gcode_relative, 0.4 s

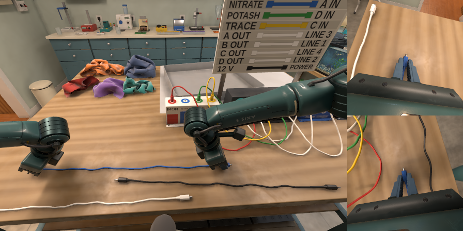R 397 -181 866, -1 -50 -87, -100 2 0, 12. L 415 415 866, 3 64 -77, 100 -5 0, 12. Base. Camera 115 -5 1298, 78 -4 -62, -6 -100 0

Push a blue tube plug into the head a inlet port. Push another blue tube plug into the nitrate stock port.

T1 G91 G1 X4.8 Y-3.2 Z18.7 A0.0 B0.0 C2.0 S0.5
T2 G91 G1 X5.5 Y-11.3 Z19.1 A-1.6 B-1.4 C1.7 S0.1
